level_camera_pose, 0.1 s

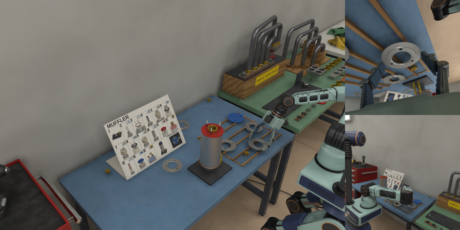R 475 1105 1339, -46 87 -20, 39 0 -92, 105. Base. Camera 1144, 0 57 82, 100 0 0
R619776585454587480539500408105 B500500500

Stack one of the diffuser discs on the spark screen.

R616766583455587480540500408100
